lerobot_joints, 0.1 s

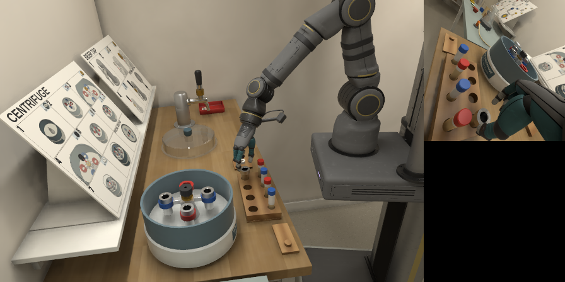R joints -9 5 2 131 60 30 -97, 397 153 77, 0 0 -100, 53 85 0, 27, tips 13 12 105, 12 66 105, 6 36 62. Torso joints 529. Base. Camera 339 905 563, 17 -87 -47, -99 -15 -9
{"j1.pos": -8.6, "j2.pos": 5.4, "j3.pos": 2.3, "j4.pos": 131.1, "j5.pos": 59.8, "j6.pos": 30.2, "j7.pos": -96.6, "grip.pos": 33, "thumb_x.pos": 13.1, "thumb_y.pos": 12.0, "thumb_z.pos": 104.8, "index_x.pos": 12.5, "index_y.pos": 66.3, "index_z.pos": 105.3, "middle_x.pos": 5.5, "middle_y.pos": 36.3, "middle_z.pos": 62.3, "t1.pos": 529.2, "forward.pos": 0.0, "left.pos": 0.0, "turn_left.pos": 0.0}

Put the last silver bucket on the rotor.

{"j1.pos": -8.4, "j2.pos": 6.6, "j3.pos": 2.5, "j4.pos": 131.2, "j5.pos": 61.6, "j6.pos": 29.6, "j7.pos": -98.7, "grip.pos": 33, "thumb_x.pos": 13.2, "thumb_y.pos": 12.4, "thumb_z.pos": 104.8, "index_x.pos": 12.5, "index_y.pos": 65.7, "index_z.pos": 105.3, "middle_x.pos": 5.5, "middle_y.pos": 36.3, "middle_z.pos": 62.4, "t1.pos": 529.2, "forward.pos": 0.0, "left.pos": 0.1, "turn_left.pos": 0.0}
